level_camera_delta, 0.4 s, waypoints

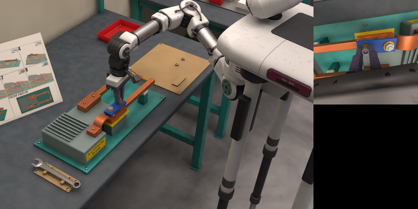R -95 1051 1315, 0 100 0, -45 0 -89, 16. Base. Camera 2044, 3 63 77, 100 -5 0

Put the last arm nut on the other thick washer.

R499500500500598500515 B500500500
